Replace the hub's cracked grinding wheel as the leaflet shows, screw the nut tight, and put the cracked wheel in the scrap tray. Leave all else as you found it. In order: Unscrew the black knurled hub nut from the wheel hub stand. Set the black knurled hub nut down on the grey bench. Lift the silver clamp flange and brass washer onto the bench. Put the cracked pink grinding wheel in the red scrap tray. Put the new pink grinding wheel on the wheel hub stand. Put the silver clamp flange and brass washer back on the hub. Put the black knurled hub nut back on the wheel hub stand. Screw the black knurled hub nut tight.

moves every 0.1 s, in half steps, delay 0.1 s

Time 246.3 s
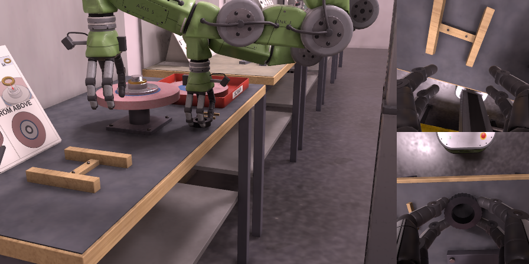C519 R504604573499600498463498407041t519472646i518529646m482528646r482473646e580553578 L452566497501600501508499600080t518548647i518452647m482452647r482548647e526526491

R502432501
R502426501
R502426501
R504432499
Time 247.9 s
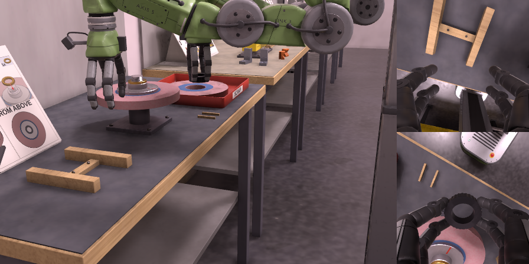C519 R504572574500600498519498402041t519472646i518529646m482528646r482473646e576534578 L452566497501600501508499600080t518548647i518452647m482452647r482548647e526526491

R495474502500462500500e485488501
R490474503500462500500
R486478503500462500500
R483482505500460500500
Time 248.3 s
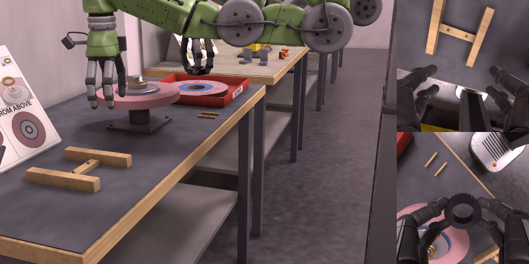C519 R502567574501600498550498413041t519472646i518529646m482528646r482473646e573529578 L452566497501600501508499600080t518548647i518452647m482452647r482548647e526526491

R481486506502462501500e477490500
R479490505499462502500e472498501 Le500494500
R479494505499462502500e472502501
R479494505499462502500e474498501
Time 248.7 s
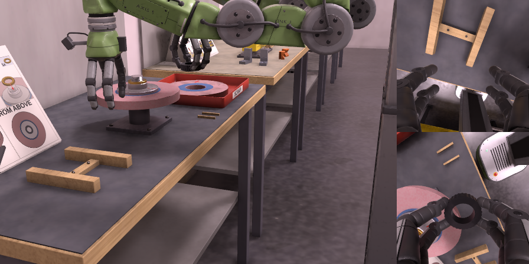C519 R498565575502600499570498429041t519472646i518529646m482528646r482473646e569527578 L452566497501600501508499600080t518548647i518452647m482452647r482548647e526526491

R479498505500462500500e475494499
R477498504500462500500e477490500
R477498504501462503500t499526490i501460482m501461482r501537484e478490501 Le497502501
R479498505501460503500
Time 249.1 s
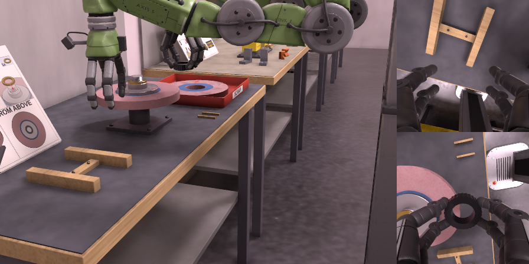C519 R492565577502600499589498455041t519472646i518529646m482528646r482473646e563526578 L452566497501600501508499600080t518548647i518452647m482452647r482548647e527526491

R478496507499460502500
R478496507499462502500
R478496507499462502500
R477498504500462500500
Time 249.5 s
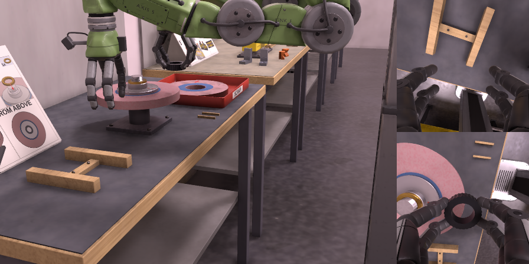C519 R486565578502600499599498484041t519472646i518529646m482528646r482472646e559523579 L452566497501600501508499600080t518548647i518452647m482452647r482548647e527526491

R477498504500462500500
R476496506499462502500i501460482m501461482r501537484
R478496507499462502500i501460482m501461482r501537484
R478498507501462503500i501460482m501461482r501537484
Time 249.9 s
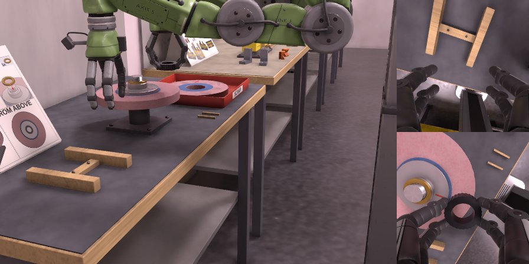C519 R481565579503600500600497509041t519472646i518529646m482528646r482472646e555521579 L452566497501600501508499600080t518548647i518452647m482452647r482548647e527526491

R479498505501462503500i501460482m501461482r501537484
R480498503499462502500i501460482m501461482r501537484
R477496504499462502500i501460482m501461482r501537484
R476496506500462500500i501460482m501461482r501537484
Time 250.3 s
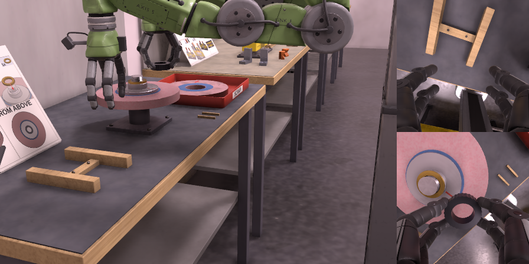C519 R475565580502600501591498541041t519472646i518529646m482528646r482472646e549518580 L452566497501600501508499600080t518548647i518452647m482452647r482548647e527526491

R479496505500462500500i501460482m501461482r501537484
R479498505499462502500i501460482m501461482r501537484e476496502
R477498504499462502500i501460481m501461482r501537483e477498504
R476496506499462502500i501460481m501461482r501537484e475494504
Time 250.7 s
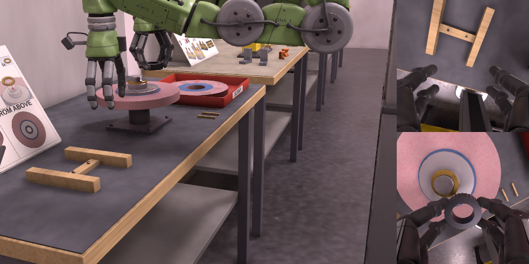C519 R469565581502600501578498562041t519472646i518529646m482528646r482472646e545516580 L452566497501600501508499600080t518548647i518452647m482452647r482548647e527526491

R478494507499462502500i501460481m501461482r501537484e473498503 Le496498501
R479498505499462502500i501460482m501461482r502537484
R477496504499462502500i502460481m502461482r502538483
R479496505501462503500i502460481m502461482r502538483
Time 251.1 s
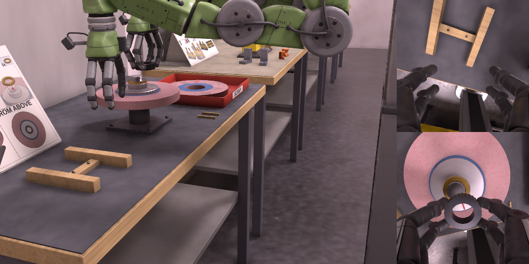C519 R463565582502600501554498584041t519472646i518529646m482528646r482472646e538514580 L452566497501600501508499600080t518548647i518452647m482452647r482548647e527526491

R481498506501460503500i502460481m502461482r502538484
R483502505500460500500i502460481m502461482r502537484
R488506504500462500500i502460481m502461482r502538484
R495508502499462502500i502460481m502461481r502538483
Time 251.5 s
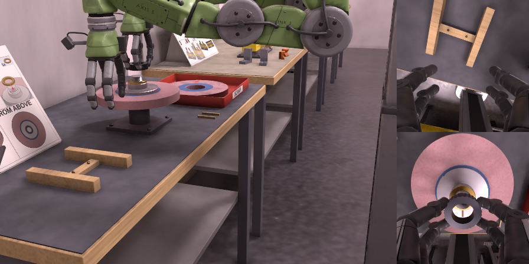C519 R458566583501600502526498596041t519472646i518529646m482528646r482472646e534511581 L452566497501600501508499600080t518548647i518452647m482452647r482548647e527526491

R501508503499464502500i502460481m502461481r502538483
R504506501499470502500i502460481m502461482r502538483
R506504502499476502500t499527490i502460481m502461482r502538483
R506502502500486500500i502460481m502461482r502538483
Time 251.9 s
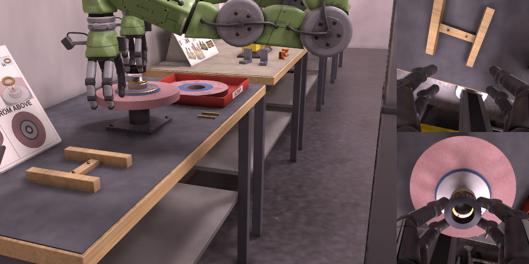C519 R457568583500600502504498600041t519472646i518529646m482528646r482472646e535511581 L452566497501600501508499600080t518548647i518452647m482452647r482548647e527526491

R504498501i502460481m502461482r502538483
Ri502460481m502461482r502538483
Ri502460481m502461482r502538483
Ri502460481m502461482r502538483
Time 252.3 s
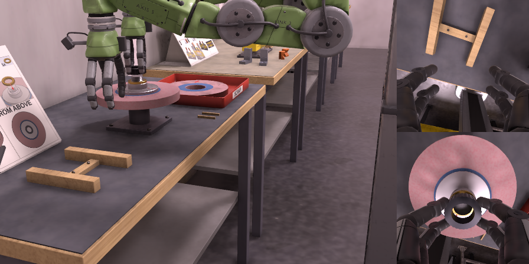C519 R457568583500600502498498600041t519472646i518529646m482528646r482472646e535511581 L452566497501600501508499600080t518548647i518452647m482452647r482548647e527526491

R504500499i502460481m502461482r502538483
R506502500i502460481m502461482r502538483e498510499
R506504500i502460481m502461482r502538483e497516501 Le496500501
R504504501i502460481m502461482r502538483
R502502501i502460481m502461482r502538484
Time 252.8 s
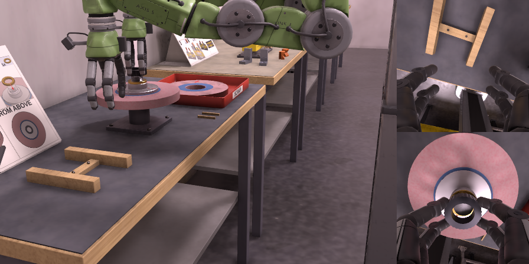C519 R457569583500600502498498600041t519472646i518529646m482528646r482472646e535513581 L452566497501600501508499600080t518548647i518452647m482452647r482548647e527526491

R504502501i502460481m502461482r502538484
Ri502460481m502461482r502538483
R504500501i502460481m502461482r502538483
Ri502460481m502461482r502538483
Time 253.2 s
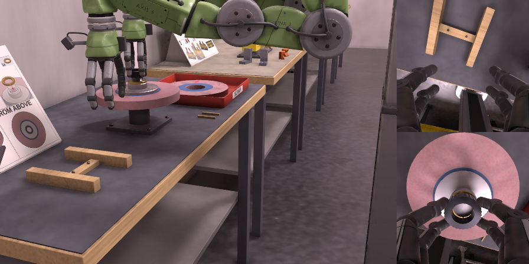C519 R457570583500600502498498600041t519472646i518529646m482528646r482472646e535514581 L452566497501600501508499600080t518548647i518452647m482452647r482548647e527526491

R504500499i502460481m502461482r502538483
R504500499i502460481m502461482r502538483
R504500501i502460481m502461482r502538483
R504502501i502460481m502461482r502538483
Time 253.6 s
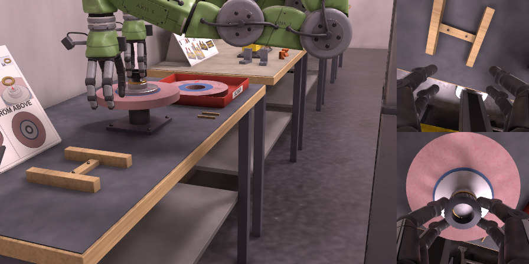C519 R457571583500600502498498600041t519472646i518529646m482528646r482472646e535514581 L452566497501600501508499600080t518548647i518452647m482452647r482548647e527526491

Ri502460481m502461482r502538483
R504500501i502460481m502461482r502538483
R504500499i502460481m502461482r502538483
R504500499i502460481m502461482r502538483
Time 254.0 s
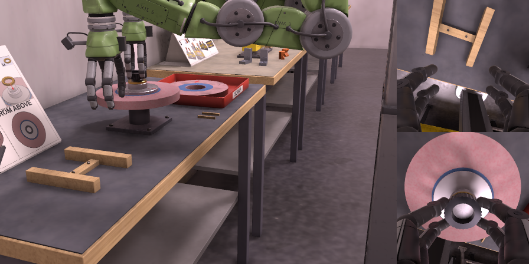C519 R457572583500600502498498600041t519472646i518529646m482528646r482472646e535515581 L452566497501600501508499600080t518548647i518452647m482452647r482548647e527526491

R504498499i502460481m502461482r502538483
R504500499i502460481m502461482r502538483
R504502499i502460481m502461482r502538483
Ri502460481m502461482r502538483
R504498501500500500500i502460481m502461482r502538484
R504498499i502460481m502461482r502538484
Rt498526490i502460481m502461482r503538483
Ri502460481m502461482r503538483
